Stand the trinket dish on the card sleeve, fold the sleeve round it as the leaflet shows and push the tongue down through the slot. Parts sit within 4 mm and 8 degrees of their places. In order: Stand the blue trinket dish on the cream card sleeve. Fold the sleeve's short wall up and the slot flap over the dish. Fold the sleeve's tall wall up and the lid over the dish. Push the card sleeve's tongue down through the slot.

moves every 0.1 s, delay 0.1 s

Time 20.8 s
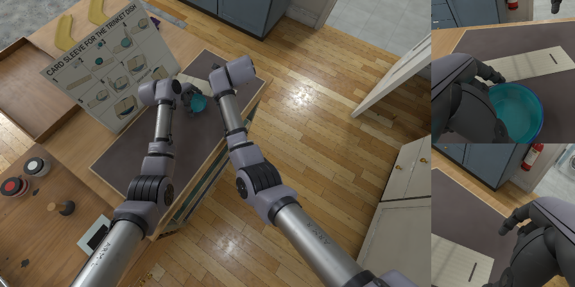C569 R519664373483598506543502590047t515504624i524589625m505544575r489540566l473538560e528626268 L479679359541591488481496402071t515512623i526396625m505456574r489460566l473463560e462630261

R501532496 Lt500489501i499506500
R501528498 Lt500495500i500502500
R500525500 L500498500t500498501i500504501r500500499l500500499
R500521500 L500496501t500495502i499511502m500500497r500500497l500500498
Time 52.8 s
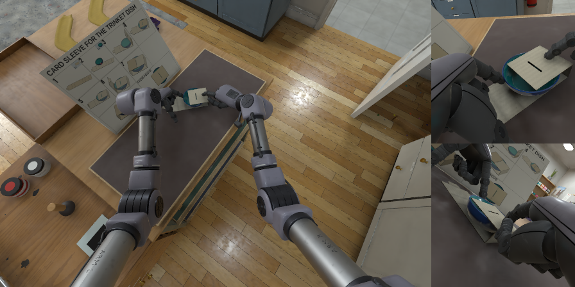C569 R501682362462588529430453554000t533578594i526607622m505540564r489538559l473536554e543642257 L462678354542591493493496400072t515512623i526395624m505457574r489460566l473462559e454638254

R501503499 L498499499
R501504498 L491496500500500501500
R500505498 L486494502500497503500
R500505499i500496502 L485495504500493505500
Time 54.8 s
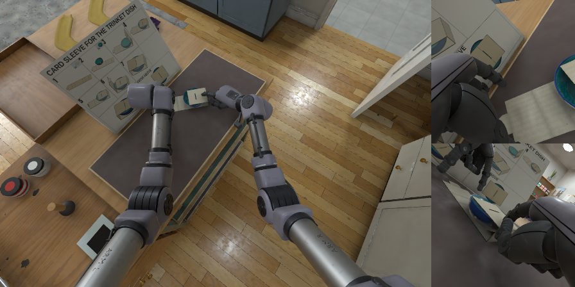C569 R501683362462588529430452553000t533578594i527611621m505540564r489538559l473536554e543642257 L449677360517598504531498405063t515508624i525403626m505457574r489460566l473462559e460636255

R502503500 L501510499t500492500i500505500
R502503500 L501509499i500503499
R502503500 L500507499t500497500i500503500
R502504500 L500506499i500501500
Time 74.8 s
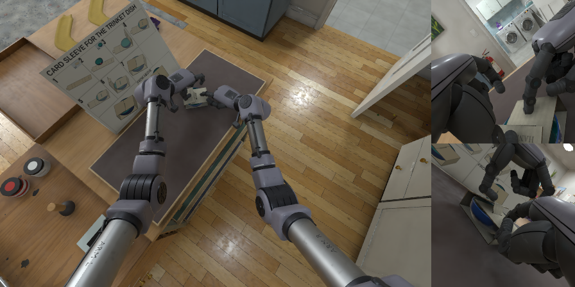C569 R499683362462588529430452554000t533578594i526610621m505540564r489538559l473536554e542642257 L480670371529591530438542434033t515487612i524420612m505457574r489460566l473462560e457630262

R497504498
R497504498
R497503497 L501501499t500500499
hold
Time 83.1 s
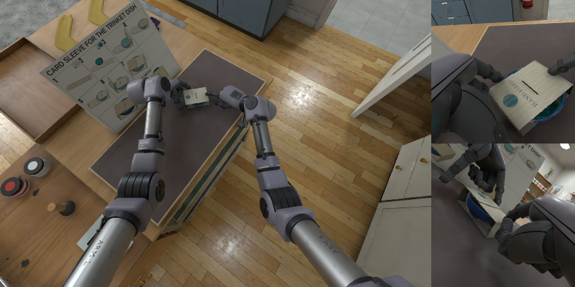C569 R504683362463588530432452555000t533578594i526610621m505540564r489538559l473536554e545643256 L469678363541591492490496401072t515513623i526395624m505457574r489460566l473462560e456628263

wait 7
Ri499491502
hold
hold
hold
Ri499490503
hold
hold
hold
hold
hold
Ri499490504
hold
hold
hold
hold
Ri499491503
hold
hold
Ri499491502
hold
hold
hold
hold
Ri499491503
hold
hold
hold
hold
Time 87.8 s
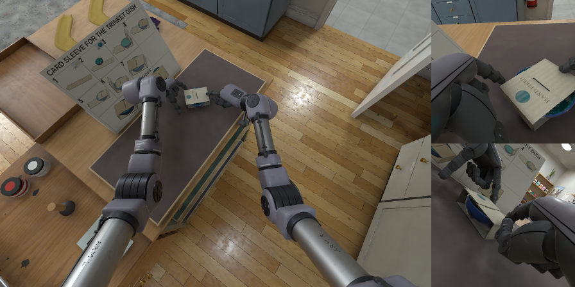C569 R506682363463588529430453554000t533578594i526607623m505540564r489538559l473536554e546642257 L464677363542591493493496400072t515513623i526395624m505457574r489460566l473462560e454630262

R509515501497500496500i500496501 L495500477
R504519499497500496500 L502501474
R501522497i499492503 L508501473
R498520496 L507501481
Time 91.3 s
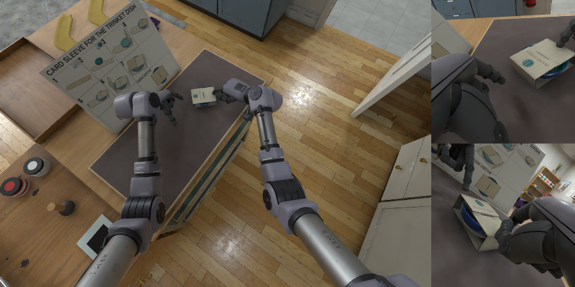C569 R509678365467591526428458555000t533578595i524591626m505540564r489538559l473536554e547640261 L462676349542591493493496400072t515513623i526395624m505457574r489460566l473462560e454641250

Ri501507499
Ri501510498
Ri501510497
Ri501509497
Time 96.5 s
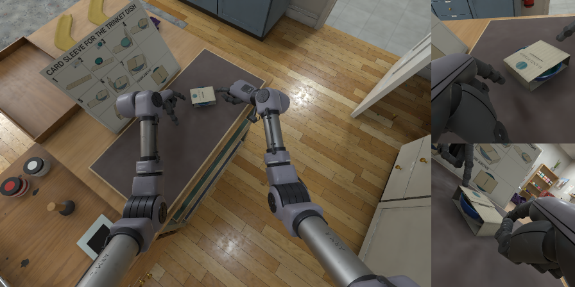C569 R516679364467591526429458557000t533578595i526610622m505540564r489538559l473536554e551642259 L465677350542591492491496400072t515513623i526395624m505457574r489460566l473462560e456640250

R501523500 L509500502
R496520499 L509501502
R495513499 L507500501
R495505500 L505499501
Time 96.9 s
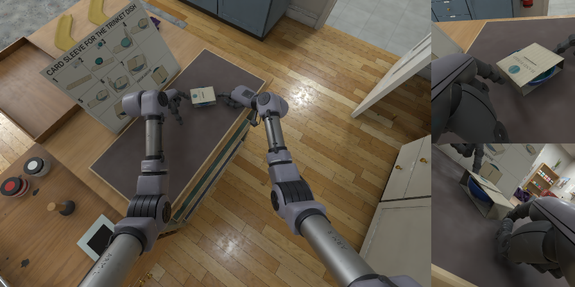C569 R517688364467591526429458557000t533578595i526610622m505540564r489538559l473536554e553641260 L468677350541591492491496400072t515513623i526395624m505457574r489460566l473462560e459640251

R496501499 L503500501
L503501501
L504500501
L505500500
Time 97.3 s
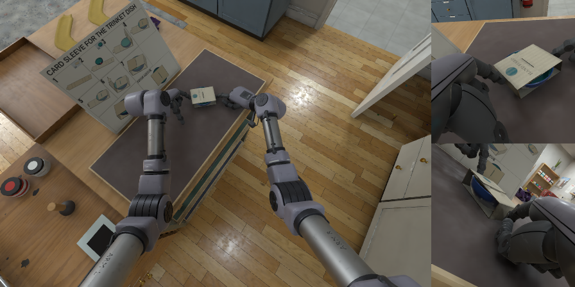C569 R516688363467591526429458557000t533578595i526610622m505540564r489538559l473536554e552641260 L470677351541591493491496400072t515513623i526396624m505457574r489460566l473462560e460639251

L506500500i500499500
L505501500
Ri500502499 L504501501
Ri500503499 L501501500
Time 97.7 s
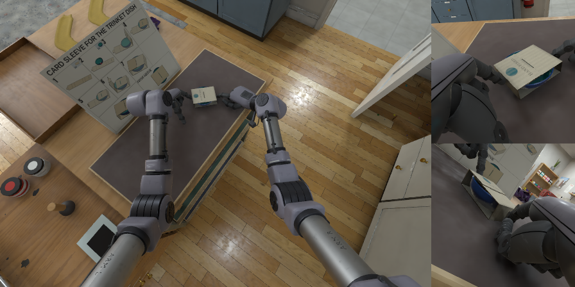C569 R516688364467591526429458557000t533578595i526608622m505540564r489538559l473536554e552642260 L471677351541591493492496400071t515513623i526396625m505457574r489460566l473462560e461639251

R499501499 L498501499i500498499
R502500500i500504499 L494501498
R505497501i500503499 L490499497
R509493503i500501499 L489497498
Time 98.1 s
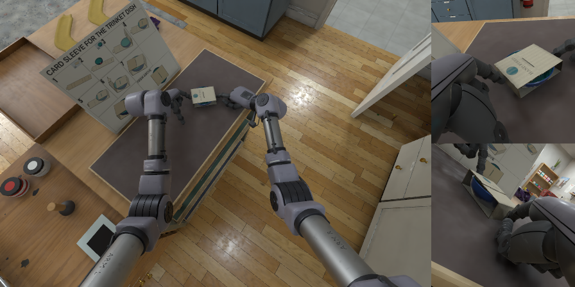C569 R516688364467591526429458557000t533578595i527611621m505540564r489538559l473536554e552641260 L469677351542591493492496400072t515513623i526395624m505457574r489460566l473462560e460639251

R510490503i500499500 L490496498
R507492502 Li500501500
hold
hold
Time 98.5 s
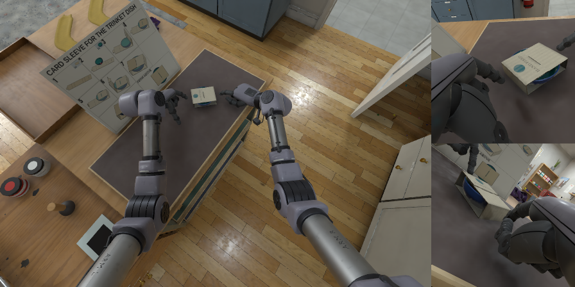C569 R520685365467591526429458557000t533578595i527611621m505540564r489538559l473536554e554641260 L466676350542591493491496400072t515513623i526395624m505457574r489460566l473462560e457640251

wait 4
L501500501
hold
hold
hold
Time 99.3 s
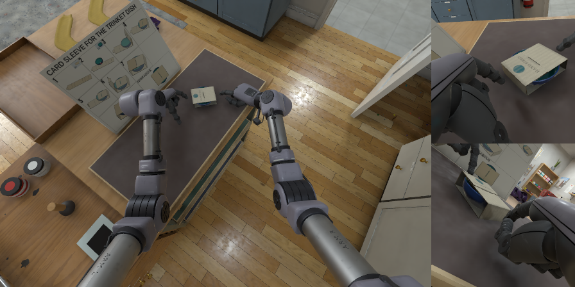C569 R520685365467591526429458557000t533578595i527611621m505540564r489538559l473536554e554641260 L466676350542591492491496400072t515513623i526395624m505457574r489460566l473462560e458640251

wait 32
R498504499 L505492503
R496508499500501500500 L511485508500498500500
R494508499 L522487518500496500500
R495506499 L530495525500494500500
R496503499 L534499530500493500500
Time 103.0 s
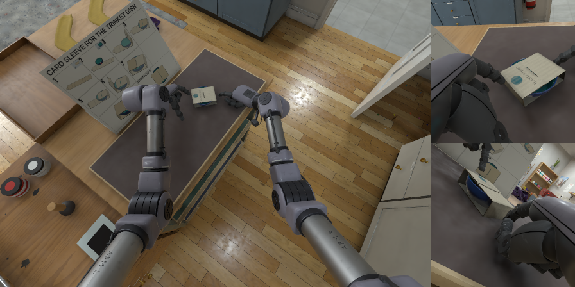C569 R518687364467591526429458557000t533578595i527611621m505540564r489538559l473536554e553641260 L471672354542591494494496400072t515513623i526395624m505457574r489460566l473462560e461637254

R497501499 L534500531500492500500
L527505525500493500500
L518511516
L508516506501498500500
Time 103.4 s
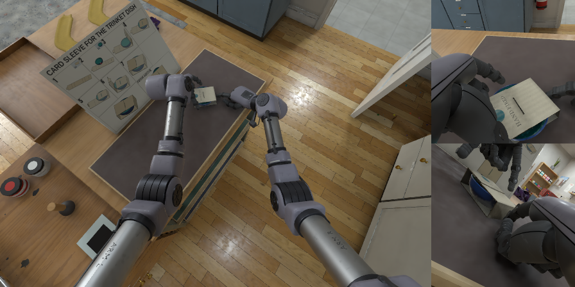C569 R517688364468591526429458557000t533578595i527611621m505540564r489538559l473536554e552642260 L484672366543590497504495400072t515513623i526395624m505457574r489460566l473462560e468627262

L503517501
L500512499
hold
hold
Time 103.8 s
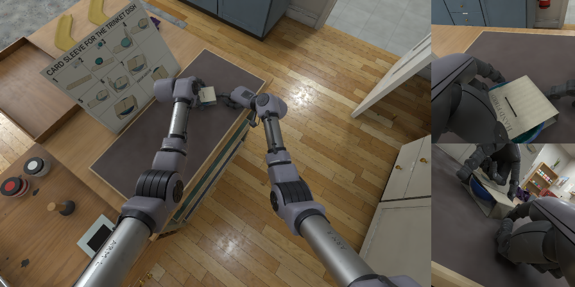C569 R517688364468591526429458557000t533578595i527611621m505540564r489538559l473536554e552642260 L486678367543590498505495400072t515513623i526395624m505457574r489460566l473462560e468625263

hold
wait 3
R498499500 L500501502t500494502i500506502
R496498500 L501501503t500490502i499510502
Lt500491501i499509501
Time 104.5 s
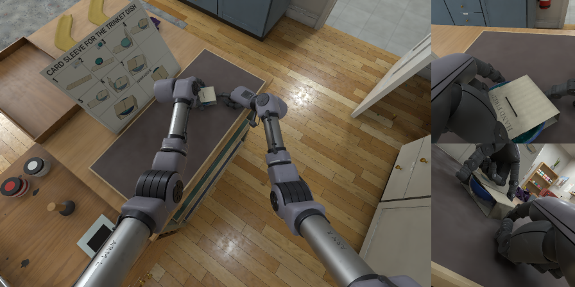C569 R517688364468591526429458557000t533578595i527611621m505540564r489538559l473536554e552642260 L486678367543590498505496400070t515512623i526397624m505457574r489460566l473462560e468625264

L500501501t500497500
L501501501t500498501i500503501l500500499
L502500501t500493502i499507502m500500497r500499498l500500498
L503500501t500486503i499512502r500500497l500500497
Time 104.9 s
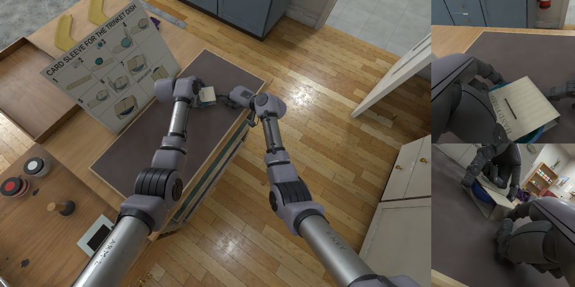C569 R516687364468591526429458557000t533578595i526610621m505540564r489538559l473536554e551642260 L486678368542591498505496400061t515506624i525404625m505457574r489460566l473462560e468624264

L503501500m500500497r500500497
L502501500t501486502m500500497r500500497l500500497
Lt502486502m500500497r500500497
L501501500t502487502m500500497r500500497l500500498
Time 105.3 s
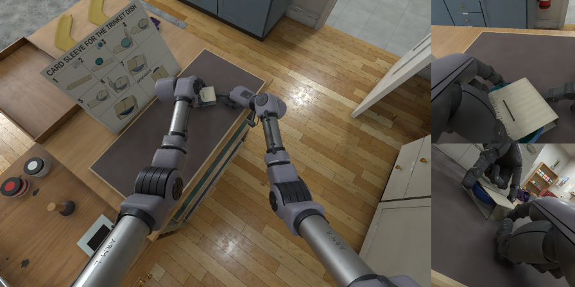C569 R516687364468591526430458557000t533578595i526610621m505540564r489538559l473536554e552642260 L487678369543590498505495400059t514505625i525405626m505457570r489460562l473462556e468623265

Lm500500497r500500497l500500498
R501500499 L501501500t502491502i500509501
R505500499 Lt501497501i500503501m500500501r500500501l500500501
R510499499 Lt499500500i500499500
R515494499 L502500500t499500500
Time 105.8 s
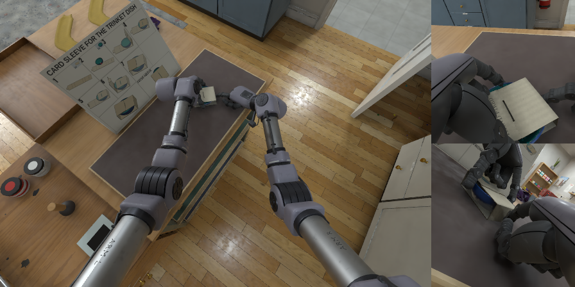C569 R516687364467591526430458557000t533578595i526610621m505540564r489538559l473536554e552642259 L487678369543590498505496400061t514506625i525404626m505457567r489460559l473462554e468623265

R518487499 L502498500i500499500
R519480499 L501492500t501500500
R519476499 L500486500t501501500i500499500
R519473499 L495481498
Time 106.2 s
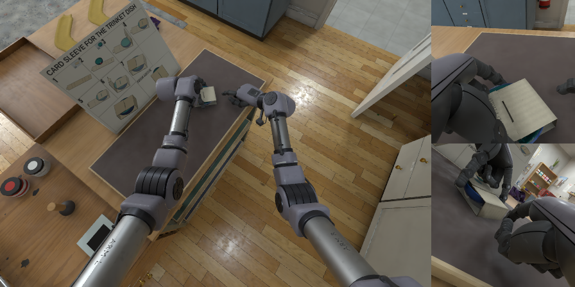C569 R523683363468591526429458557000t533578595i526610621m505540564r489538559l473536554e556643258 L488677369543590498505496400063t514507624i525402626m505457569r489460561l473462556e468623265

R518473498 L488479495t500501500i500498500m500500501r500500501
R512483499 L479480490i500497500m500500503r500500503l500500502
L471481484t500501500m500500504r500500504l500500503
L464482480t501501500m500500504r500500504l500500503
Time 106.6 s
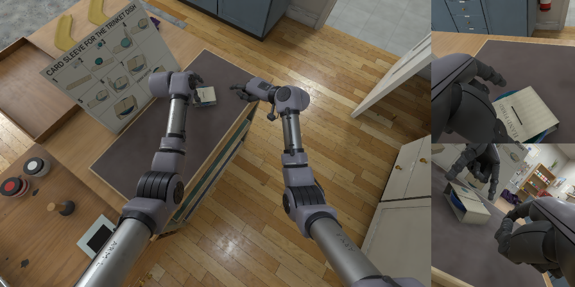C569 R530673363468591526429458557000t533578595i526610621m505540564r489538559l473536554e561643258 L483669367543590499506496400065t514508624i525399626m505457570r489460562l473462556e468627262

L465485479
R500500500 L477490486i500499500l500500501
Lm500500501
hold
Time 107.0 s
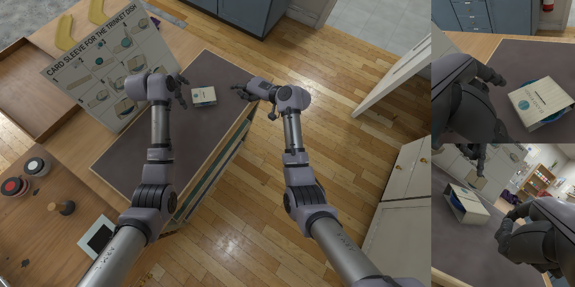C569 R530673363467591526429458557000t533578595i526610621m505540564r489538559l473536554e562643258 L470663359543590499506496400066t515509624i525399626m505457574r489460566l473462559e463634257

hold
hold
hold
hold
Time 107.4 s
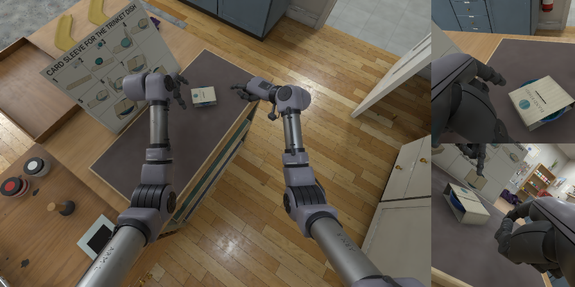C569 R530673363468591526429458557000t533578595i526610621m505540564r489538559l473536554e562643258 L470663359543590498505496400067t515509624i526398626m505457574r489460566l473462559e463634257

hold
hold
hold
hold
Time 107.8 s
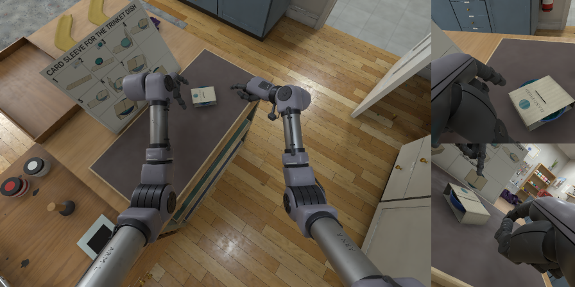C569 R530673363468591526429458557000t533578595i526610621m505540564r489538559l473536554e562643258 L470663359543590498505496400067t515509624i526398626m505457574r489460566l473462559e463634257

hold
hold
hold
hold
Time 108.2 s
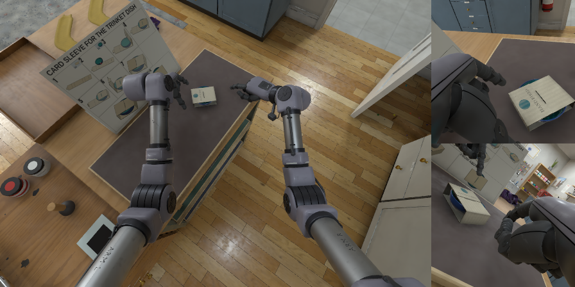C569 R530673363468591526429458557000t533578595i526610621m505540564r489538559l473536554e562643258 L470663359543590498505496400067t515509624i526398626m505457574r489460566l473462559e463634257

done
